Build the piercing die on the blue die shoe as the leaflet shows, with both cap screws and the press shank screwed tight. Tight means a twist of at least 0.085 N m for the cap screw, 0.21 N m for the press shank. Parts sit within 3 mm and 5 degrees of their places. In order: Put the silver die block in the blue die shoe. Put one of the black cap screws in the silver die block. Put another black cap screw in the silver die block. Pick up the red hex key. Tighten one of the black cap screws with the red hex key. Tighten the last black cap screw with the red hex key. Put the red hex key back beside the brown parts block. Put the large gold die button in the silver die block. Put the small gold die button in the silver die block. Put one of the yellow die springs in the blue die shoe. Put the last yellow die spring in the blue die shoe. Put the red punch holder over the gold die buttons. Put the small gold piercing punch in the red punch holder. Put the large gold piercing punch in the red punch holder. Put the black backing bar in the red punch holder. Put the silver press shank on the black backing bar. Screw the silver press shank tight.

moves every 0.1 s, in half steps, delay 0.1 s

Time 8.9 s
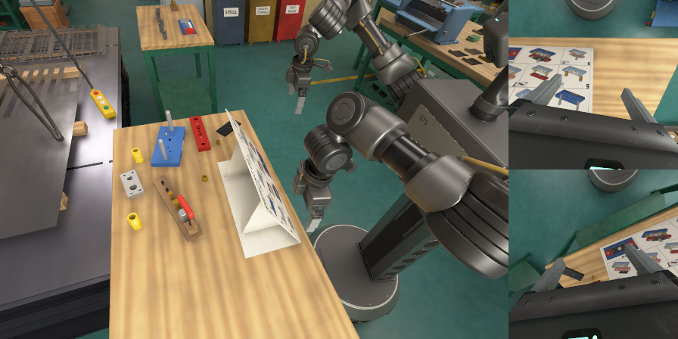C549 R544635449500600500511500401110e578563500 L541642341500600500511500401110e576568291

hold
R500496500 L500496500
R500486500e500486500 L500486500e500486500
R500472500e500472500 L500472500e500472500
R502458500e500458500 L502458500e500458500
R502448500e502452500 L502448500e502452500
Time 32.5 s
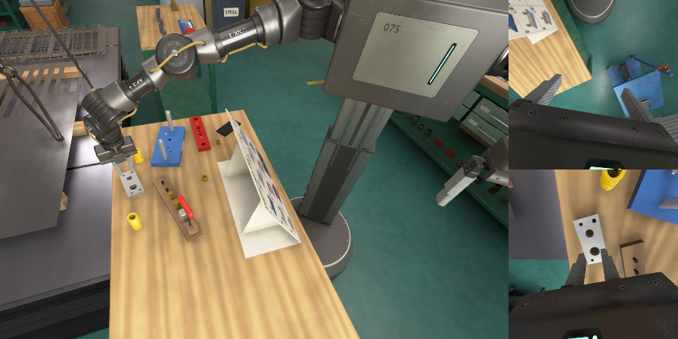C549 R398679396500600499584501554021e455584416 L597586307500600500594500466110e657513317

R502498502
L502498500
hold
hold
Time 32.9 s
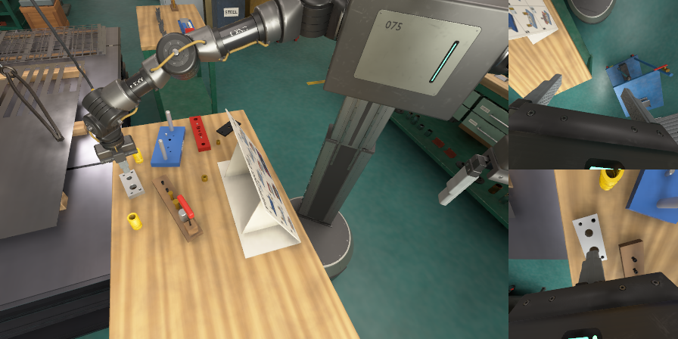C549 R399679396500600499584501554000e456583416 L597586307500600500594500466110e657512317

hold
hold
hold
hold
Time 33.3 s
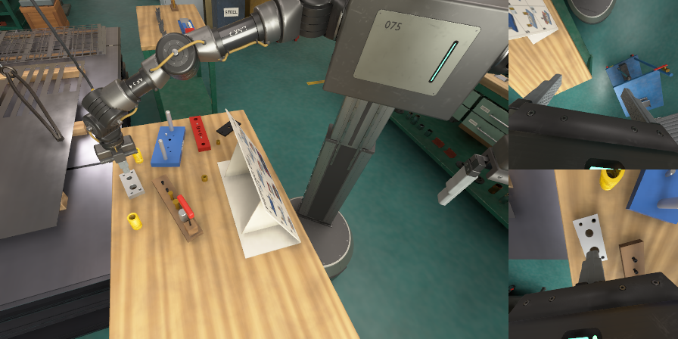C549 R398679396500600499584501554000e456583416 L597586307500600500594500466110e657512317

hold
R496500501502496500540
R494500499502494500540
R496498499502494500540
R500498500500498500540
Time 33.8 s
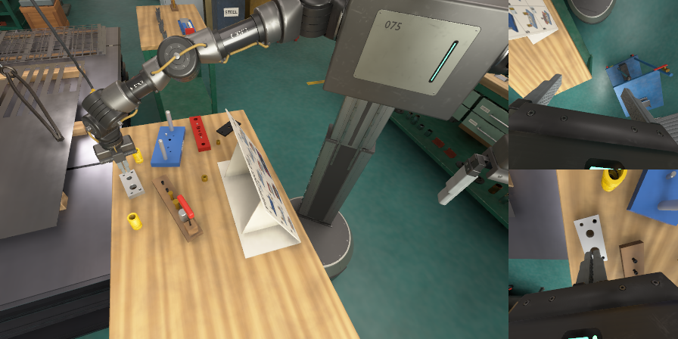C549 R398679396500600500583500556010e457585414 L597586307500600500594500466110e657512317

R500498500500500500540
R500500502500500500533
R500500500
hold
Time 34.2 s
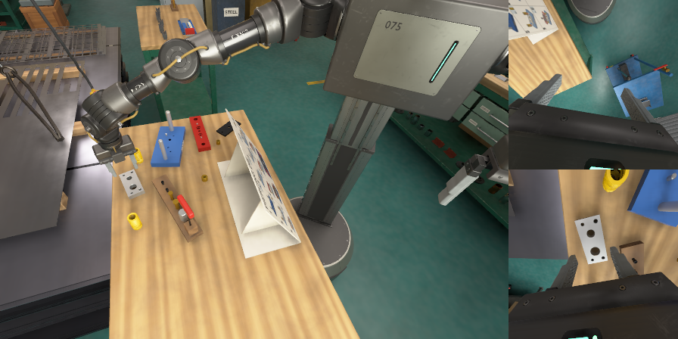C549 R398679396500600500583500556068e457585413 L597586307500600500594500466110e657512317

hold
hold
hold
R500504500 L500504500
R500516500e500518500 L500516500e500516500
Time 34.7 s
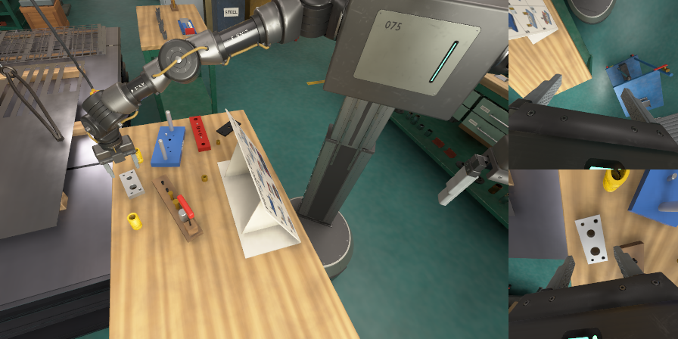C549 R398679396500600500582500557072e457585413 L597586306500600500594500466110e657512317

R500534500e500534500 L500534500e500534500
R500552502e502552500 L502552500e500550498
R500556500e506558497 L500556500e501552496
R500552500e504554497 L500552500e502548498
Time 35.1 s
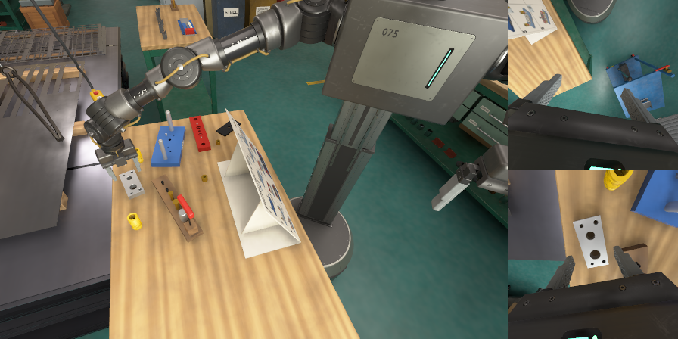C549 R398685396500600500582500557072e457591413 L597591307500600500594500466110e657518317

R500546500e502550498 L500548500e500546500
R500540500e498542500 L502540500e500544502
R500532500e493530505 L502532502e501538504
hold
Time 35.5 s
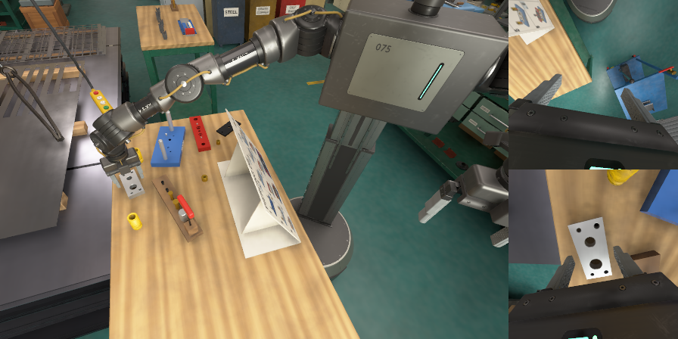C549 R398694396500600500582500557072e458601413 L597601306500600500594500466110e657527316

R500502500
hold
hold
hold
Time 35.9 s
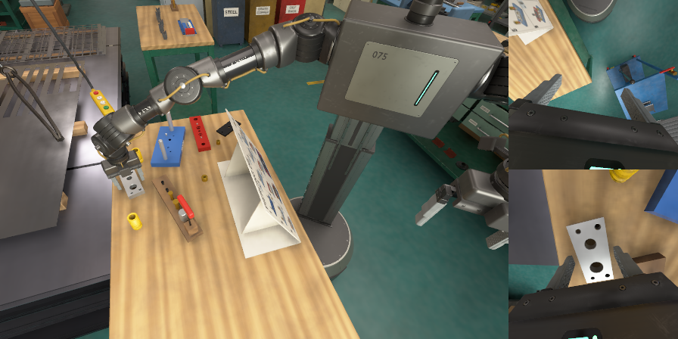C549 R397696396500600500582500557072e457603413 L597603307500600500594500466110e657530317

hold
hold
R502502500
R502502502
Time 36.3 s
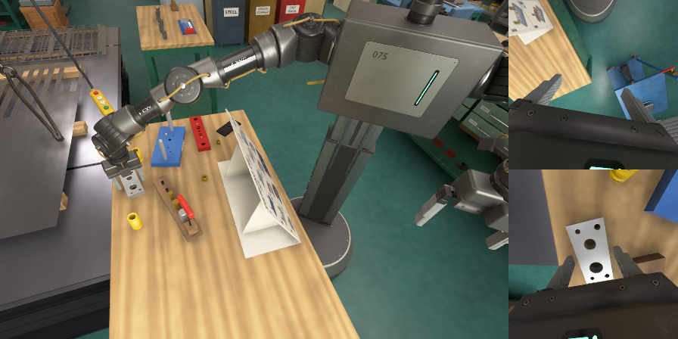C549 R397696396500600500582500557072e457603413 L597603307500600500594500466110e657530317

R502504502
hold
R500504500500500498500
hold
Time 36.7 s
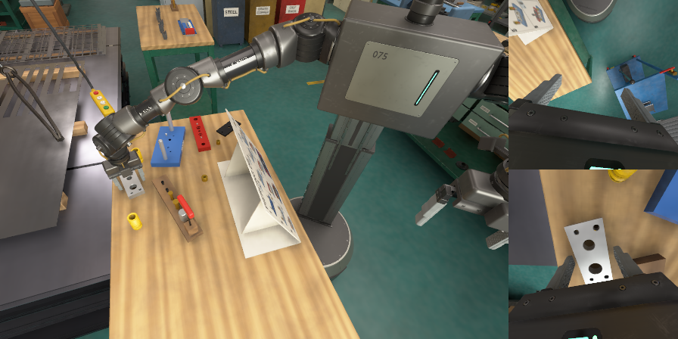C549 R398697396500600500582500557072e457603413 L597603307500600500594500466110e657530317

R500504500
hold
R502504500
R502504500
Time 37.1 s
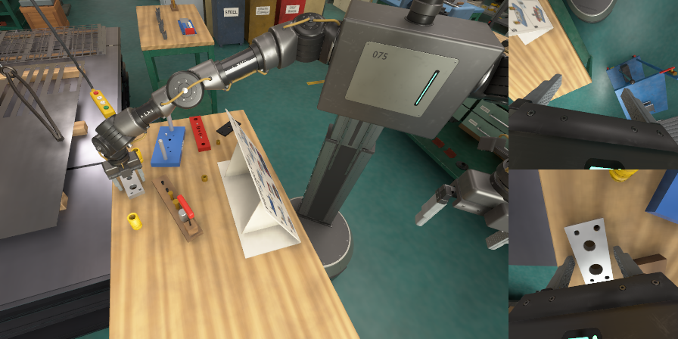C549 R398698396501600500582499557072e458605413 L597603307500600500594500466110e657530317

hold
R500502500
R500502500
R500504500
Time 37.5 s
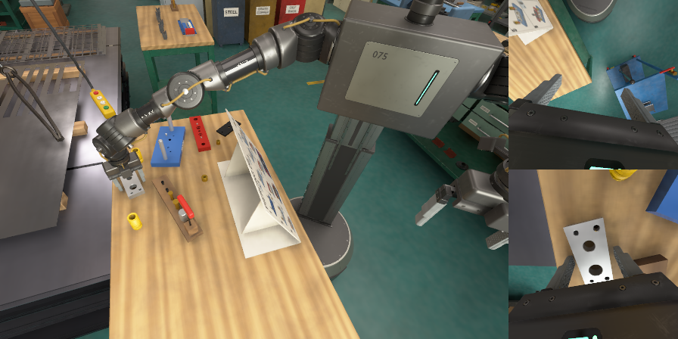C549 R398698396501600500582499557072e458605412 L597603307500600500594500466110e657530317

R500504498
R500504498
hold
R502502500
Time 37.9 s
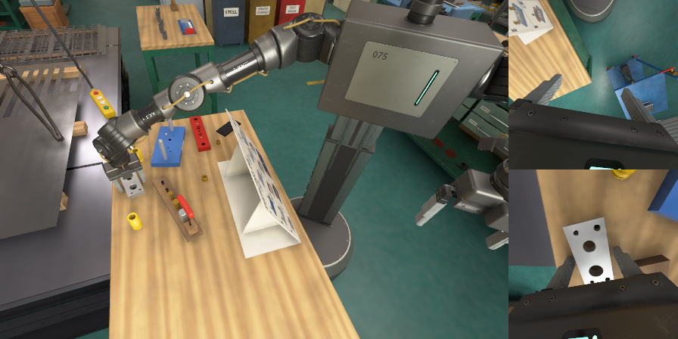C549 R398699396501600500582499557072e459607412 L597603307500600500594500466110e657530317

R502502500
R500504502
hold
R500500500
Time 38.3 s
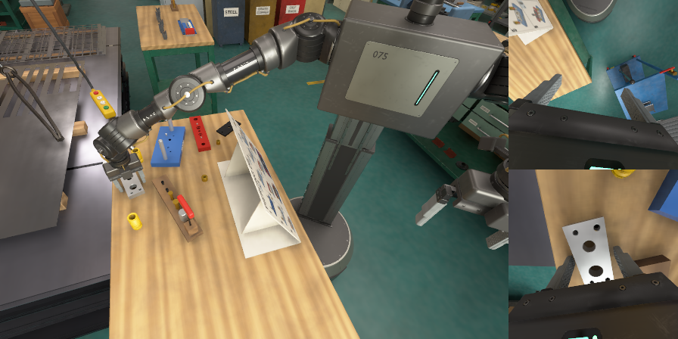C549 R398699396500600500582500557072e459607412 L597603307500600500594500466110e657530317

hold
hold
hold
hold
hold
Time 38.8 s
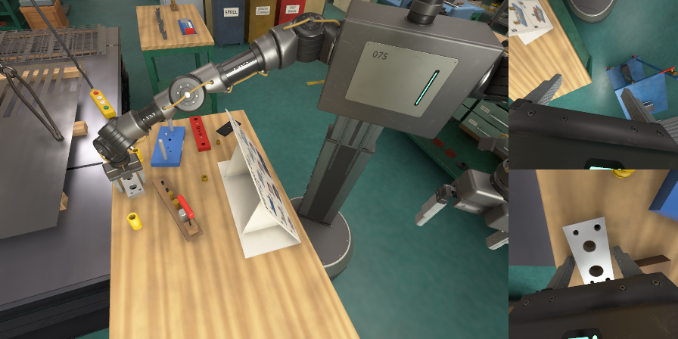C549 R398699396501600500582499557072e459607412 L597603307500600500594500466110e657530317

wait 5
R500500502
R500498502498500502500
hold
hold
hold
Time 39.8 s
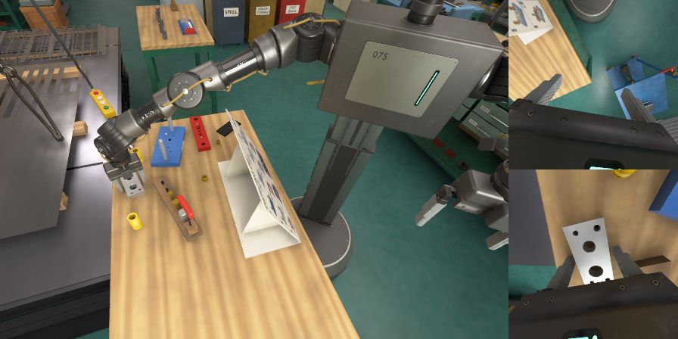C549 R398699396499600499582501557072e458605413 L597603306500600500594500466110e657530317

hold
hold
R502498500500500500460
R500500500500500500460
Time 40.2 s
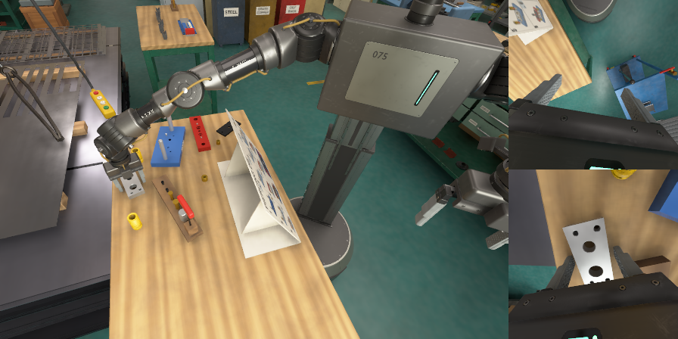C549 R398699396500600500582501557072e458605413 L597603307500600500594500466110e657530317

R500500500500500500460
R500500500500500500460
R500500500500500500490
R500500500500500500490
R500500500500500500490
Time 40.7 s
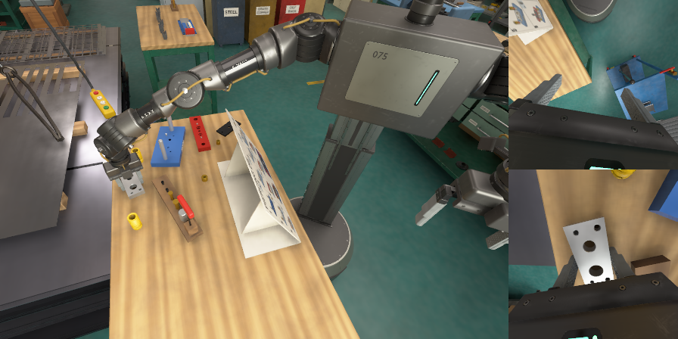C549 R398699396500600500582501557056e458605413 L597603307500600500594500466110e657530317

hold
hold
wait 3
R500498502
hold
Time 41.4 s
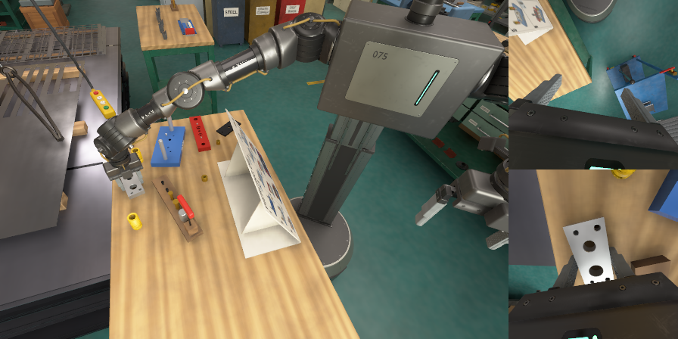C549 R398699396500600500582501557056e458606413 L597603307500600500594500466110e657530317

R500496502
R500492500
R500490500
R500486500
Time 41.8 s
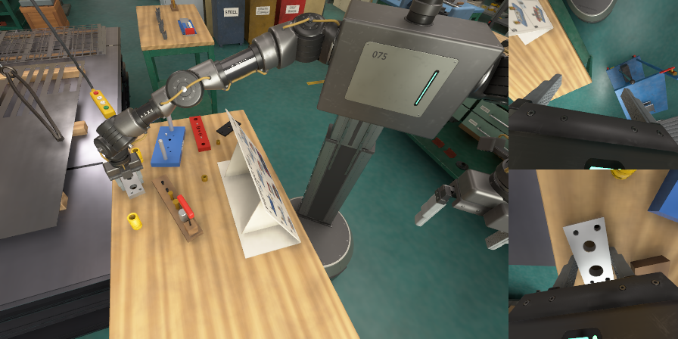C549 R398699396500600500582500557056e458605413 L597603307500600500594500466110e657530317

R500484502
R502484502
R504486501
R502488498
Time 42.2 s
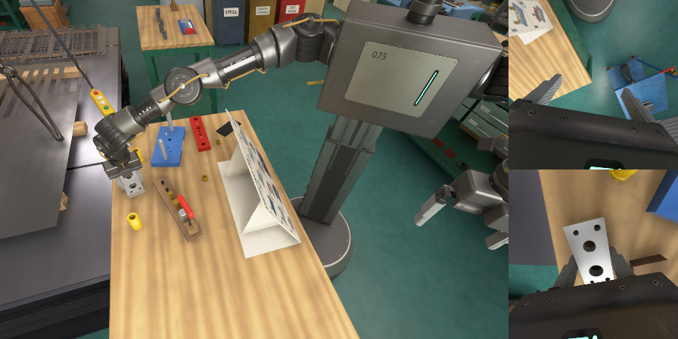C549 R398698396500600500582500557056e457603414 L597603306500600500594500466110e657530317

R502484498
hold
hold
hold
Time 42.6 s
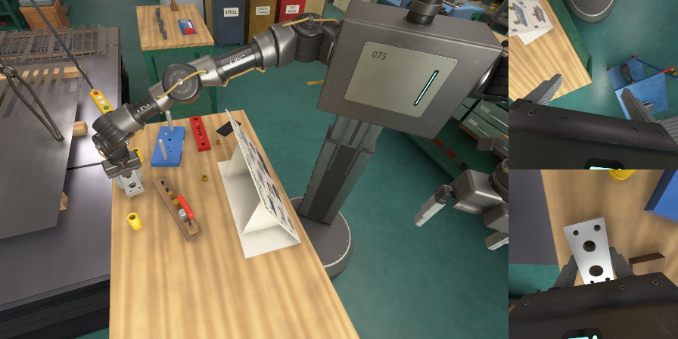C549 R398696396500600500582500557056e456601415 L597603306500600500594500466110e657530317

hold
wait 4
R502490500
hold
hold
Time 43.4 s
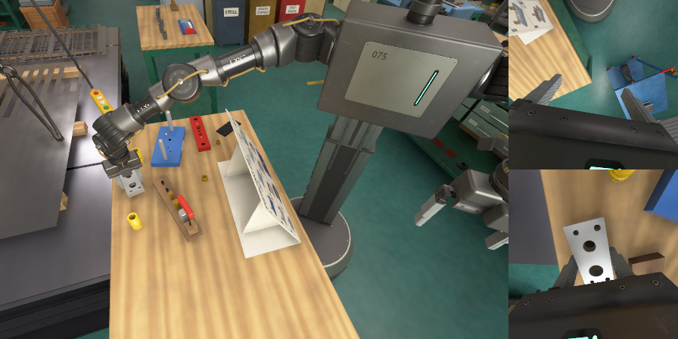C549 R398696396500600500582500557056e456601415 L597603307500600500594500466110e657530317

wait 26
R502484502502500500500
R504472501
R506456501500498500500
R506448499500496500500
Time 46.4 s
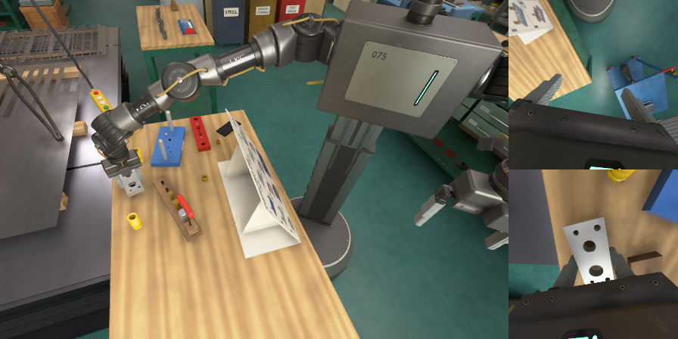C549 R398694396500600500582500557056e456600415 L597603306500600500594500466110e657530317

R508444501500494500500
R512448500500490500500
R514458502500480500500
R518470499500468498500
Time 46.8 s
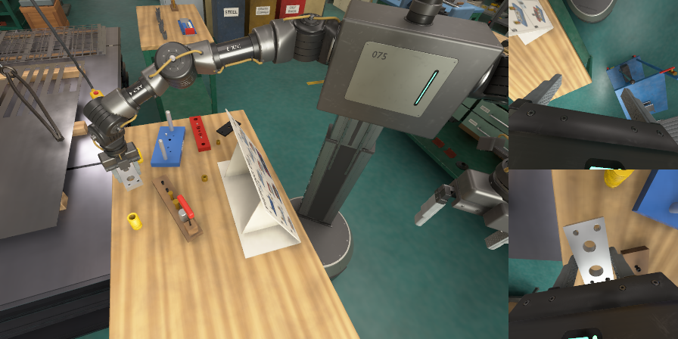C549 R399686396500600501580500560056e452590421 L597603307500600500594500466110e657530317

R518480499500462500500
R520482499500460500500
R520482499500460500500
R520482497500460500500
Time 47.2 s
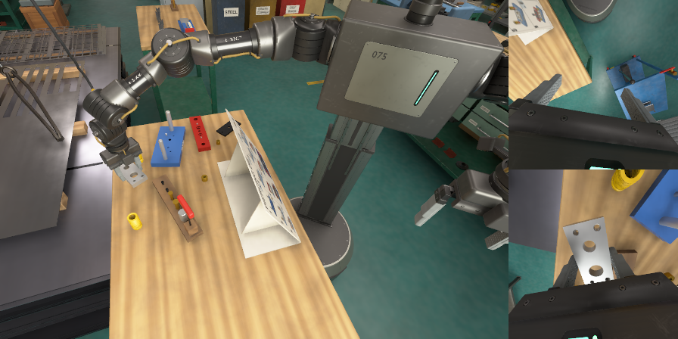C549 R402682396500600501564500577056e450585426 L597603306500600500594500466110e657530317

R518482497500458500500
R518482497500458500500
R518480497500458500500
R520480499500460500500
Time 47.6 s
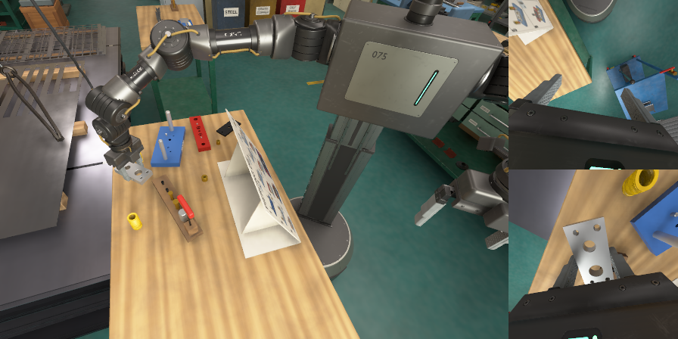C549 R405680396500600501540499591056e449582430 L597603307500600500594500466110e657530317

R520480499500460498500
R518480501500460500500e497494521
R520480499500460500500
R520482501500460500500
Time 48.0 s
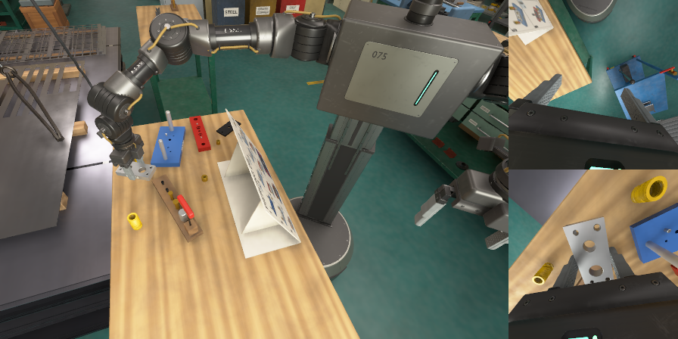C549 R409677395500600501514499599056e449579433 L597603307500600500594500466110e657530317

R520482501500458500500
R521484503500460500500
R521486503498460500500
R521490505500460498500
